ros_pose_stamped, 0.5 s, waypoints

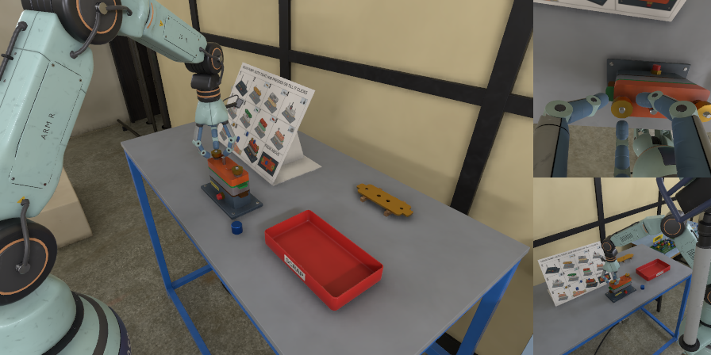R 431 331 131, 0 0 -100, -32 -95 0, 42, tips 0 -29 146, 25 15 146, -25 14 146. Base. Camera 185 -496 568, 37 76 -53, 89 -46 -4
pose: {position: {x: 0.4306, y: 0.3313, z: 0.1308}, orientation: {x: -0.987, y: 0.161, z: 0.000, w: 0.000}}
gripper: {position: 0.0417}
thumb: {thumb_x: 0.0000, thumb_y: -0.0288, thumb_z: 0.1463}
index: {index_x: 0.0253, index_y: 0.0147, index_z: 0.1464}
middle: {middle_x: -0.0246, middle_y: 0.0144, middle_z: 0.1464}
base: {forward: 0.0000, left: 0.0000, turn_left: 0.000}

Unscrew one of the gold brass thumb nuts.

pose: {position: {x: 0.4305, y: 0.3313, z: 0.1276}, orientation: {x: -0.949, y: 0.317, z: -0.001, w: 0.001}}
gripper: {position: 0.0108}
thumb: {thumb_x: 0.0000, thumb_y: -0.0184, thumb_z: 0.1449}
index: {index_x: 0.0145, index_y: 0.0087, index_z: 0.1440}
middle: {middle_x: -0.0139, middle_y: 0.0083, middle_z: 0.1437}
base: {forward: -0.0002, left: -0.0001, turn_left: 0.000}
